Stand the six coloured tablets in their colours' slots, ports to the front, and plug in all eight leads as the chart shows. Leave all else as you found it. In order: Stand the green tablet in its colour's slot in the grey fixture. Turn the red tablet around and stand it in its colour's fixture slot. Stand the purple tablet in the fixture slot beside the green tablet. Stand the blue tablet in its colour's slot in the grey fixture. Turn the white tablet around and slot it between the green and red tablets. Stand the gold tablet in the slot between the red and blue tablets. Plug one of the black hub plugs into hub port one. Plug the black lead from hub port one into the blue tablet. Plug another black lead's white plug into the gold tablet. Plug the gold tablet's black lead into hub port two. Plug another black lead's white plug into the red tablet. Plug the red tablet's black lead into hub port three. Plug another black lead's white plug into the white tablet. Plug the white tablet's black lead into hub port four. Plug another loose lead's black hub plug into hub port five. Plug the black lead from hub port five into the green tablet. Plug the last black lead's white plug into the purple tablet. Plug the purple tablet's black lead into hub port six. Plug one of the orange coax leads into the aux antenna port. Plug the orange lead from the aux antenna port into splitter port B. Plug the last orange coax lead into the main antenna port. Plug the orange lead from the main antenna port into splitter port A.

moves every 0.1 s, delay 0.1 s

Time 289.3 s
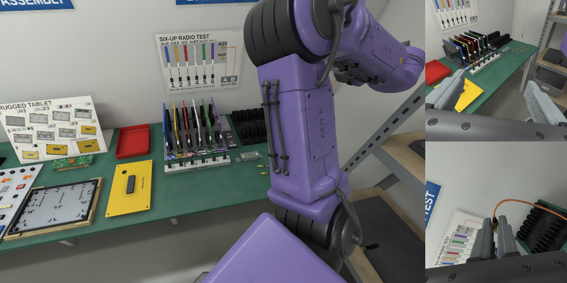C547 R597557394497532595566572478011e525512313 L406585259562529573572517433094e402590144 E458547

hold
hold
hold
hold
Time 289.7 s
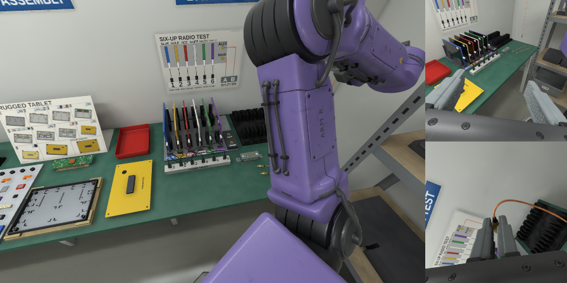C547 R597557394497532595566572478011e525512313 L406585259562529573572517433094e402590144 E458547

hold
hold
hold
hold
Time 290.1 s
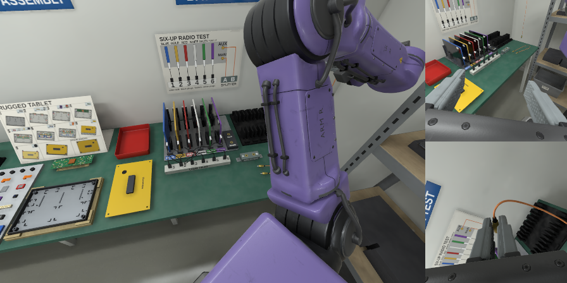C547 R597557394497532595566572478011e525512313 L406585259562529573572517433094e402590144 E458547

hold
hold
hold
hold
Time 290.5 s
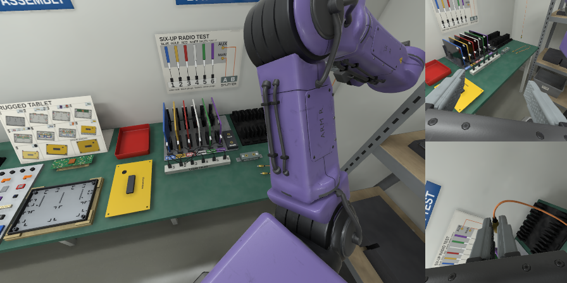C547 R597557394497532595566572478011e525512313 L406585259562529573572517433094e402590144 E458547

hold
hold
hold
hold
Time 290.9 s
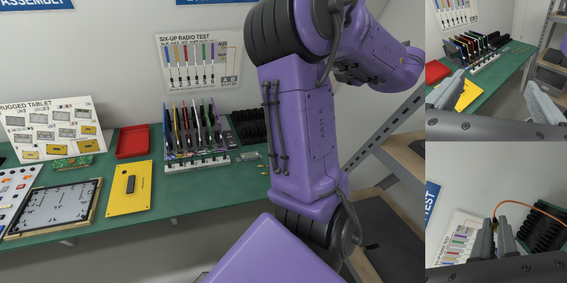C547 R597557394497532595566572478011e525512313 L406585259562529573572517433094e402590144 E458547

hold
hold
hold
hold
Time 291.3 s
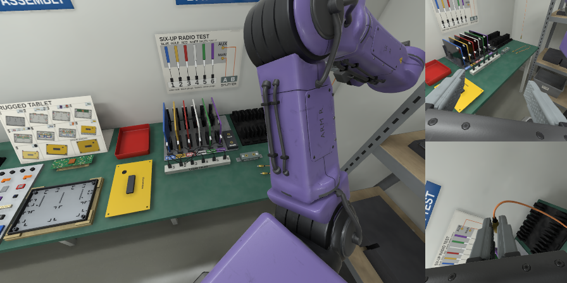C547 R597557394497532595566572478011e525512313 L406585259562529573572517433094e402590144 E458547

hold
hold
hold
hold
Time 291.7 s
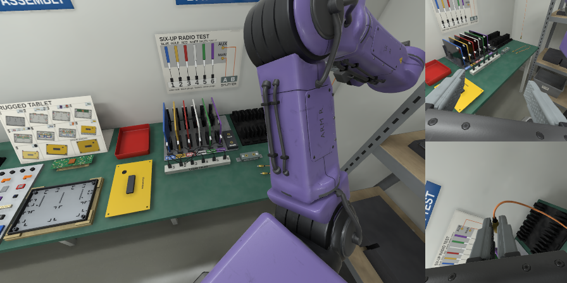C547 R597557394497532595566572478011e525512313 L406585259562529573572517433094e402590144 E458547

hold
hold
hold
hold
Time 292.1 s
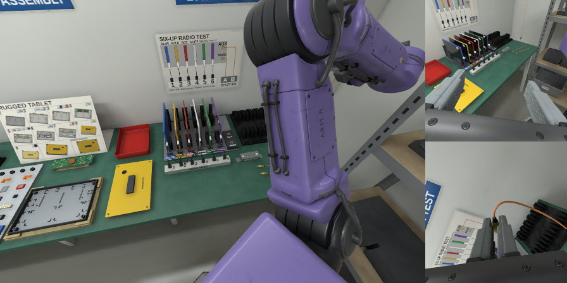C547 R597557394497532595566572478011e525512313 L406585259562529573572517433094e402590144 E458547

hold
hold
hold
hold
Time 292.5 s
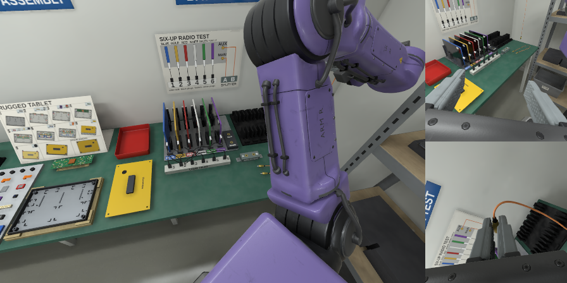C547 R597557394497532595566572478011e525512313 L406585259562529573572517433094e402590144 E458547

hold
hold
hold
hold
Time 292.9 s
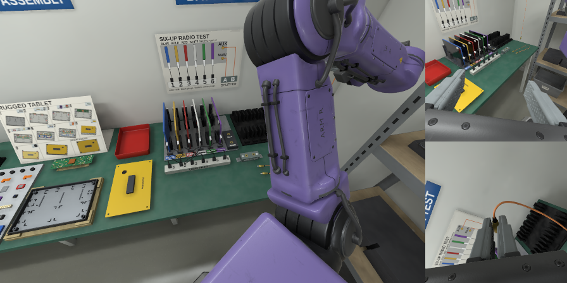C547 R597557394497532595566572478011e525512313 L406585259562529573572517433094e402590144 E458547

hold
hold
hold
R500509504499500496500
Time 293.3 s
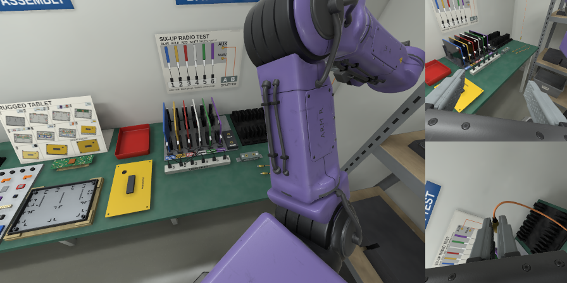C547 R597557394497532595566572478011e525512313 L406585259562529573572517433094e402590144 E458547

R499519508497500491500
R498530511495500487500
R497535513494500486500
R496539514494499486500
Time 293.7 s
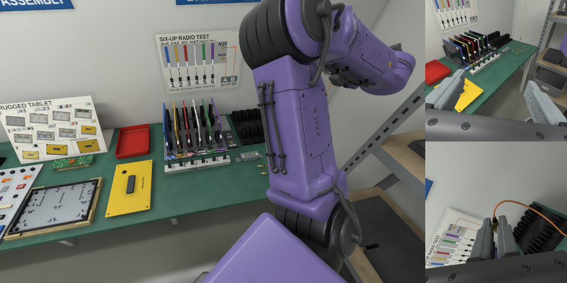C547 R596564397500536593573564475011e523515317 L406585259562529573572517433094e402590144 E458547

R496540513494499487500
R494543511494498488500
R491545510494498490500
R487547508495497493500
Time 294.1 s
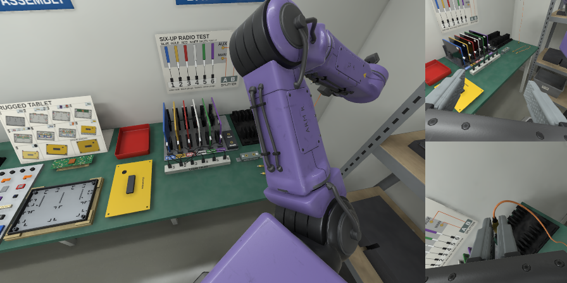C547 R595576401504542591581552473011e521521323 L406585259562529573572517433094e402590144 E458547

R484547508496496495500
R481546508497495496500
R479544509497494497500
R476542510498493497500
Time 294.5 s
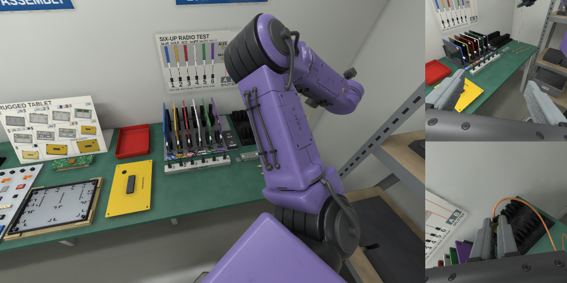C547 R590589403502545589585547475011e520525327 L406585259562529573572517433094e402590144 E458547

R474540512498492497500
R471541514499491496500
R468543515499490496500
R464545517500489495500
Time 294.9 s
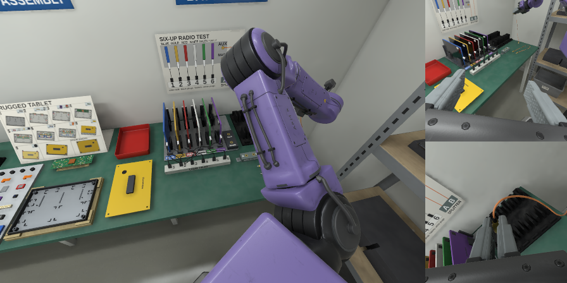C547 R582602407496546588588543481011e519531331 L406585259562529573572517433094e402590144 E458547

R461546517501488494500
R459545518501487493500
R457545517502487493500
R456544516502487492500e490529509
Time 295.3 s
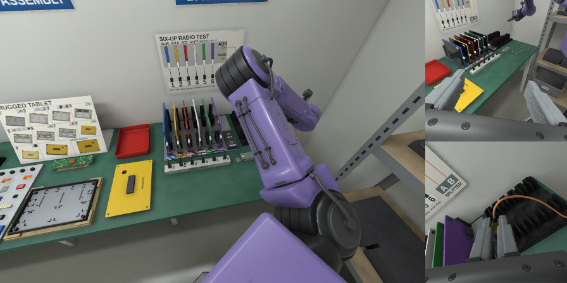C547 R571616413488547588592537493011e516539335 L406585259562529573572517433094e402590144 E458547

R454543515503487492500
R454542515503487491500
R454541515504486490500
R453542513504486490500
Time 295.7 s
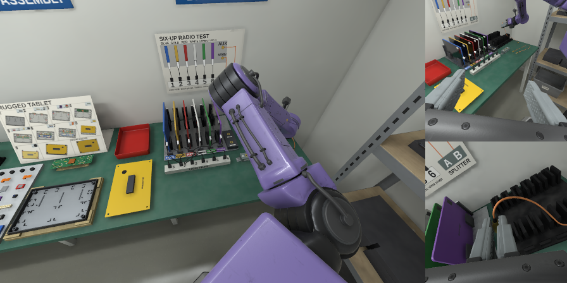C547 R557629418480546587596529507011e513548338 L406584259562529573572517433094e402590144 E458547

R452542512505486489500
R451542512506487489500
R451542512508487489500
R453541512508487489500e488539498
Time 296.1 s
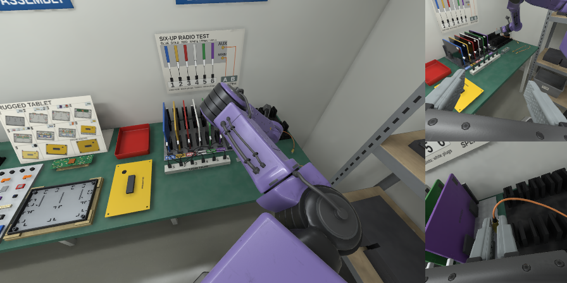C547 R540643423472543586596515524010e506563339 L406584259562529573572517433094e402590144 E458547

R455541512508487489500e492538499
R462539512507489491500
R469538512505491493500
R478533511503494495500
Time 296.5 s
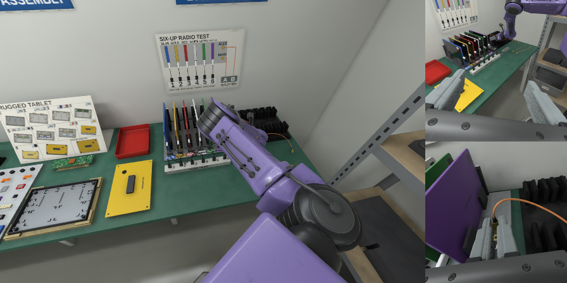C547 R529654426466540585593504536010e504572338 L406585259562529573572517433094e402590144 E458547

R486527510502497497500
R493517507
hold
hold
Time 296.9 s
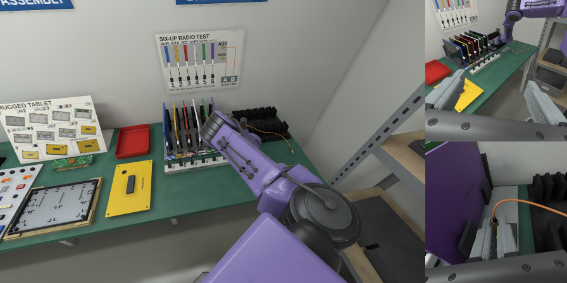C547 R524662429464539585592500539010e506580338 L406585259562529573572517433094e402590144 E458547

R500501500
hold
hold
hold
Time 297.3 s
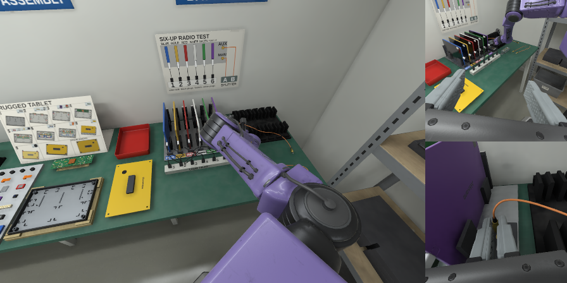C547 R524663429464539585592500539010e506581339 L406585259562529573572517433094e402590144 E458547

hold
R500501500
R500502500
R500504499
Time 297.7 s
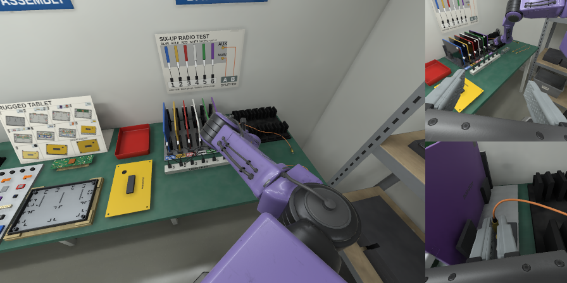C547 R524663429464539585592500539010e506581339 L406585259562529573572517433094e402590144 E458547

R501506499
R501507499
R501507500
R500506500
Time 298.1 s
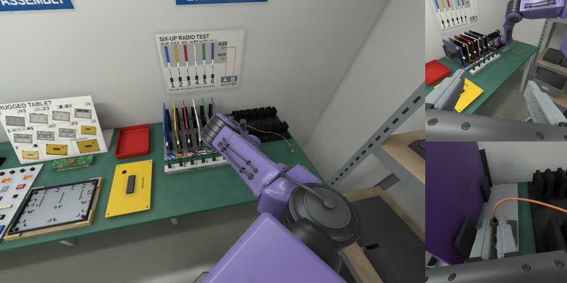C547 R524665429464539585592500539010e506582339 L406585259562529573572517433094e402590144 E458547

R500506500
R500506500
R500507500
R500508500
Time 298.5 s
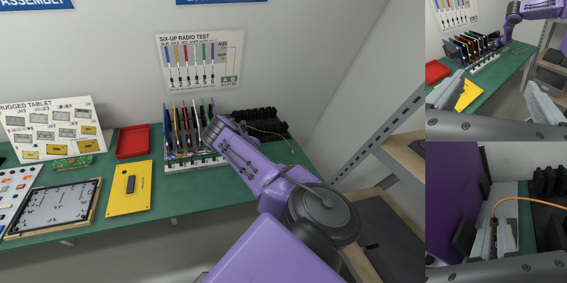C547 R524666429464539585592500539010e507584339 L406585259562529573572517433094e402590144 E458547

R500510499
R500510499
R500511500
R500512500
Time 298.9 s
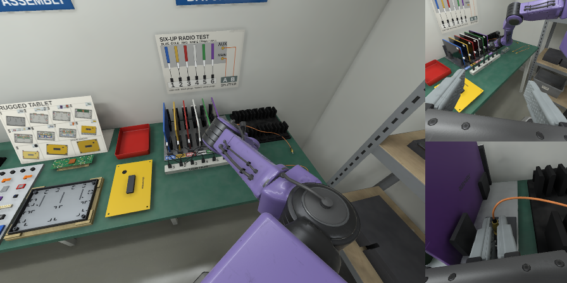C547 R524667430464537585592500539011e507585339 L406585259562529573572517433094e402590144 E458547

hold
hold
hold
R500503499
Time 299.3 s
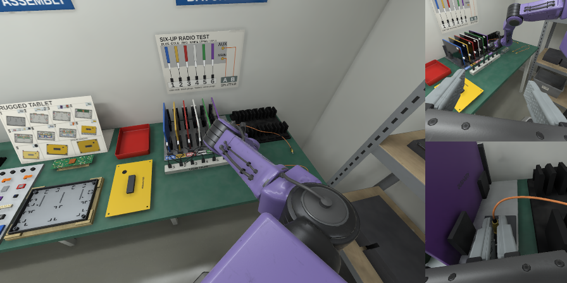C547 R524668430464537585592500539011e508587340 L406585259562529573572517433094e402590144 E458547

R500500499498500499514
R500499499498500499511
R499497500
hold
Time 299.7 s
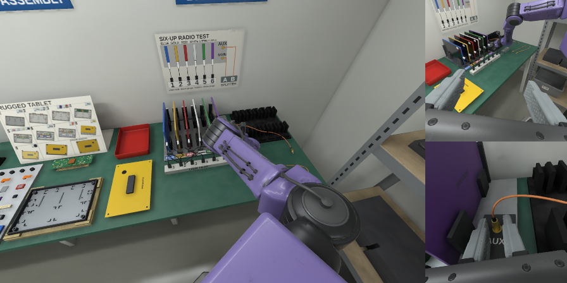C547 R524669429464539585592500539022e507586338 L406585259562529573572517432094e402590143 E458547

hold
hold
hold
hold
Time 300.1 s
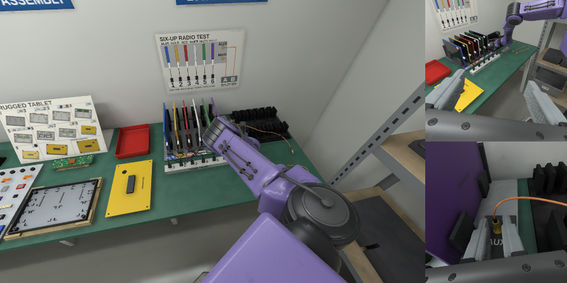C547 R524668429464539585592500539022e507585339 L406585259562529573572517433094e402590144 E458547

hold
R500500500
hold
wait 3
R504495490
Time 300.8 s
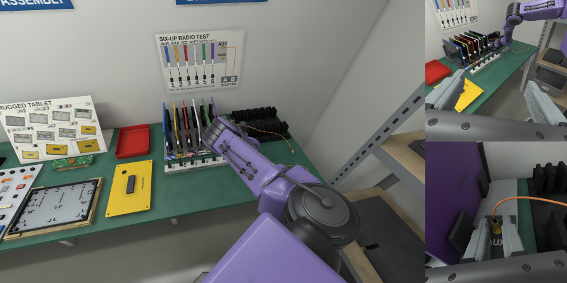C547 R524668429464539585592500539022e507585339 L406585259562529573572517433094e402590144 E458547

R508490480
R514483468501500501500
R517475463502502504500e477493486
R519461469506507511500
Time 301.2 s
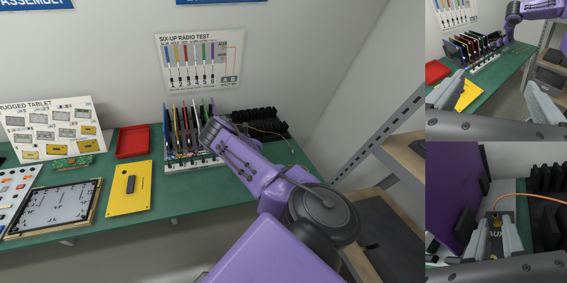C547 R527665423464539585592500539022e505583337 L406585259562529573572517432094e402590144 E458547

R519445480511512519500
R520431490515517527500
R522424496518521533500
R524422498520523536500e502457502
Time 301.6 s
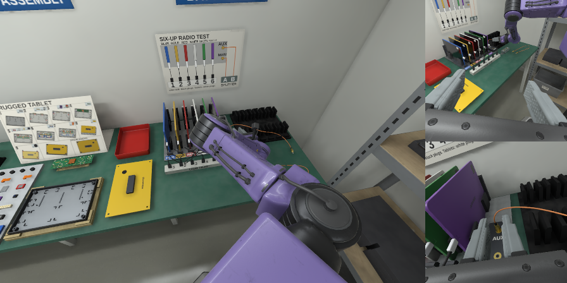C547 R533649417469523592595514528022e499578334 L406585259562529573572517432094e402590144 E458547

R525423498521523538500e508455504
R525427497522522538500e510455503
R525433497523521538500e513457503
R526440496524521538500e517462504
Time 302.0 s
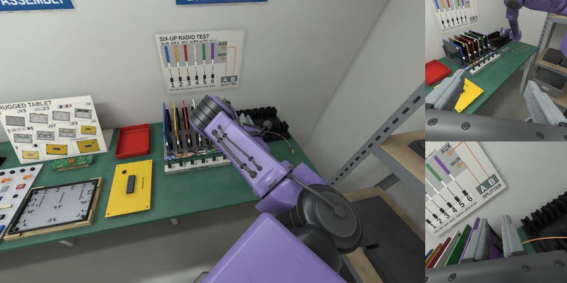C547 R540626416489494599588546512022e500565335 L406585259562529573572517432094e402590144 E458547

R528446496524520538500
R529453495525519538500
R530459495526519538500
R530467494527518537500
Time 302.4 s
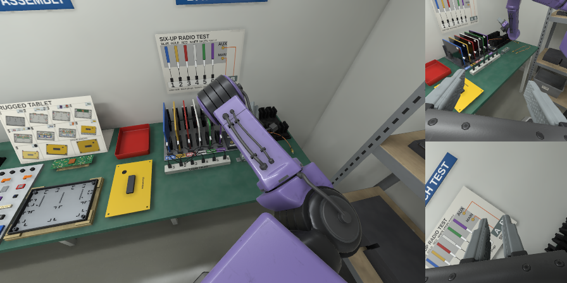C547 R548609415517471594565575511022e506554336 L406585259562529573572517432094e402590144 E458547

R529473493528518536500e528484509
R528480493528518536500
R527485492529518535500
R527489491530518534500
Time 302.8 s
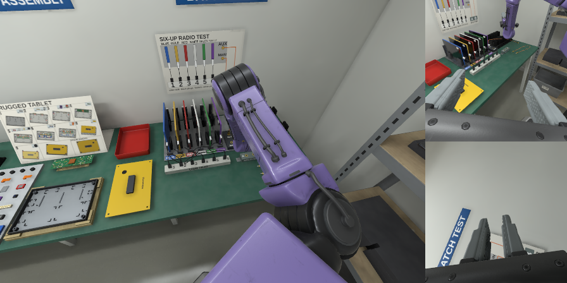C547 R558601412552458574533590529022e516548339 L406585259562529573572517433094e402590144 E458547

R527491490531517533500
R526493489531518532500
R526494490532518532500
R525495490532519531500
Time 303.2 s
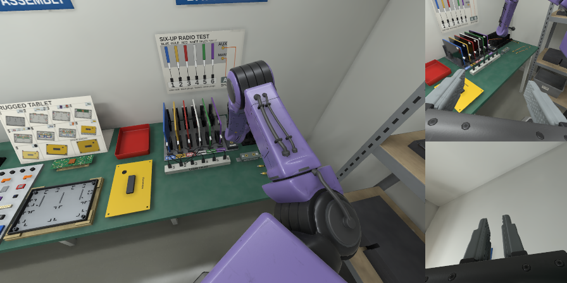C547 R565598410575459551512585551022e522547341 L406585259562529573572517433094e402590144 E458547

R524495490533519530500
R523497490533520529500e533497505
R522497490533521528500
R522499489533522527500
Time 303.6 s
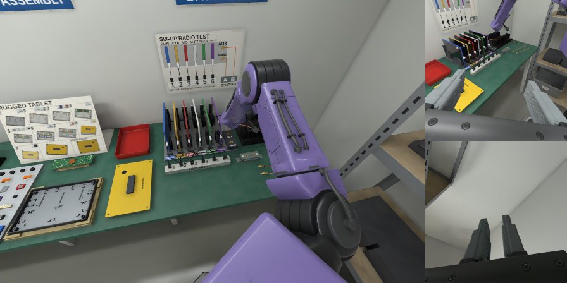C547 R572597407594474521501564577022e530546343 L406585259562529573572517433094e402590144 E458547

R522499489533523527500
R521501489533524526500
R520503490533525525500
R518508491533526524500
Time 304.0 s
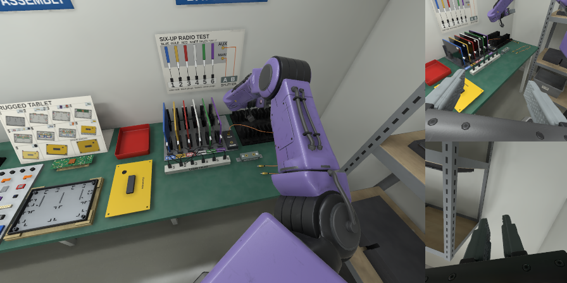C547 R579597403600499492507535594022e541545344 L406585259562529573572517433094e402590144 E458547

R517513492532527523500
R517520492532528523500
R516527493531529523500
R516534493529531523500
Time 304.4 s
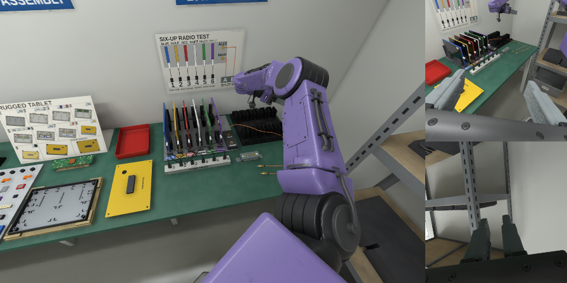C547 R584601401590530470530506595022e551547344 L406585259562529573572517433094e402590144 E458547

R515539494528532523500
R515546494527533523500
R515551495526534523500
R514556496524535523500
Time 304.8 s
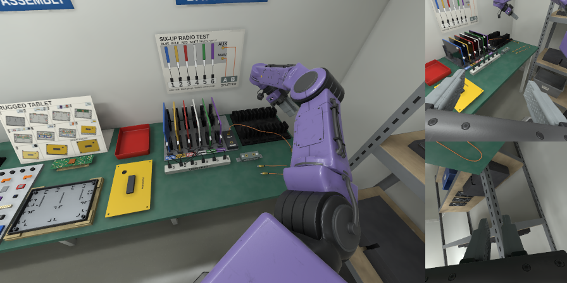C547 R589613399566561457561490579022e563553344 L406585259562529573572517433094e402590144 E458547

R513559498523535523500
R512559499522534522500
R510556499520531521500
R508546500517526517500
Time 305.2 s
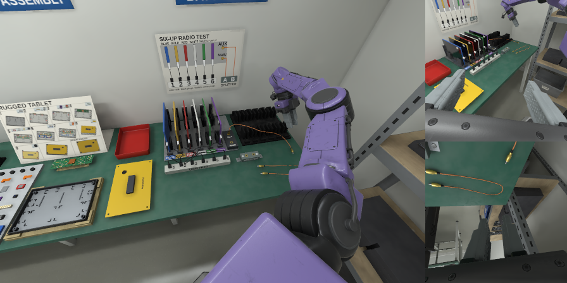C547 R593631398532584456587492549022e575564341 L406585259562529573572517433094e402590144 E458547

R506534500513519513500
R503520501508512508500
R501510501
R500504501502502502500
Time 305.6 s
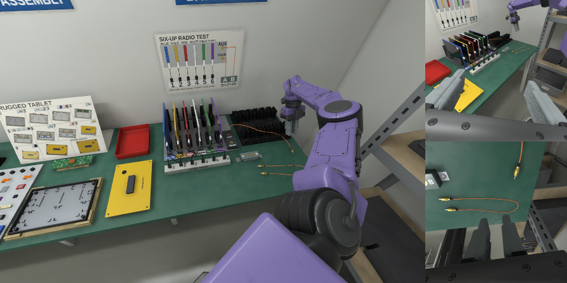C547 R594642398511592463596500528022e583570337 L406585259562529573572517433094e402590144 E458547

hold
hold
R500500500
hold
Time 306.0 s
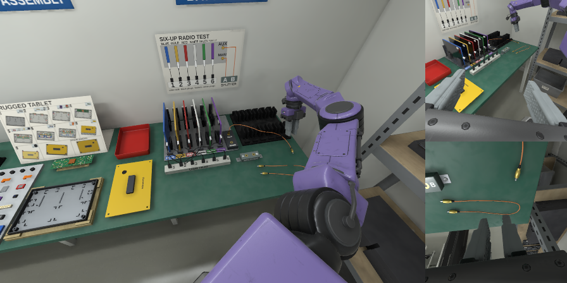C547 R595642398510593464596500528022e583570337 L406585259562529573572517433094e402590144 E458547

B507500495
B519500486
B533499475
R498502503 B545499466
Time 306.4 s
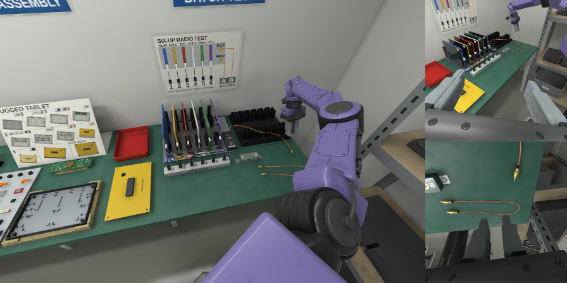C547 R594642399510593465596500528022e582570338 L406584259561529573572518433094e403591143 E458547

L497502506 B555498459
B562497455
R501501500 B566497451
B566497453
